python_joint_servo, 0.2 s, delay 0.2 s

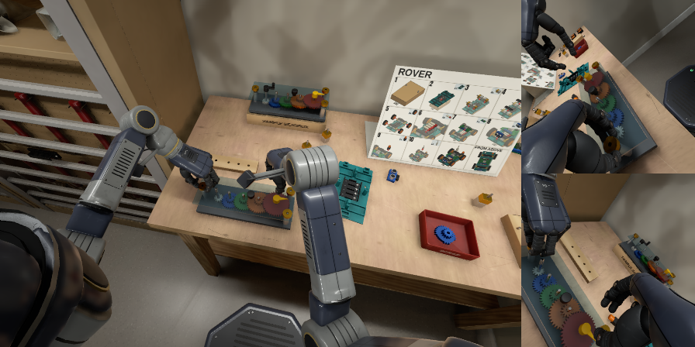R joints -58 26 27 104 -14 -90 0, 439 47 164, 0 0 -100, 91 42 0, 29, tips 15 25 124, 24 69 125, 6 69 125, -10 40 66, -22 39 60. L joints 61 41 -61 80 73 -98 -84, 435 258 84, 0 0 -100, 0 100 0, 17, tips 16 -30 124, 24 -61 125, 6 -62 124, -10 -43 56, -22 -42 51. Torso joints 655. Base. Head 12 55. Camera 102 17 685, 56 12 -82, 21 -98 0
right.servo_j([-1.015, 0.447, 0.466, 1.821, -0.248, -1.564, 0.005])
right.gripper.move(0.029)
right.move_thumb(0.015, 0.025, 0.124)
right.move_index(0.024, 0.069, 0.125)
right.move_middle(0.006, 0.069, 0.125)
right.move_ring(-0.010, 0.040, 0.066)
right.move_little(-0.022, 0.039, 0.060)
left.servo_j([1.064, 0.716, -1.069, 1.395, 1.278, -1.709, -1.463])
left.gripper.move(0.017)
left.move_thumb(0.016, -0.030, 0.124)
left.move_index(0.024, -0.061, 0.125)
left.move_middle(0.006, -0.062, 0.124)
left.move_ring(-0.010, -0.043, 0.056)
left.move_little(-0.022, -0.042, 0.051)
torso.move(0.655)
base.move(0.000, 0.000, 0.000)
head.move(0.209, 0.961)

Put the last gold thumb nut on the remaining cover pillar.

right.servo_j([-1.015, 0.448, 0.466, 1.820, -0.248, -1.564, 0.005])
right.move_thumb(0.015, 0.024, 0.124)
right.move_index(0.023, 0.069, 0.125)
left.servo_j([1.059, 0.718, -1.070, 1.390, 1.274, -1.707, -1.460])
left.gripper.move(0.022)
left.move_thumb(0.016, -0.027, 0.125)
left.move_index(0.024, -0.064, 0.125)
left.move_middle(0.006, -0.065, 0.125)
left.move_ring(-0.010, -0.043, 0.057)
left.move_little(-0.022, -0.042, 0.052)
head.move(0.208, 0.959)
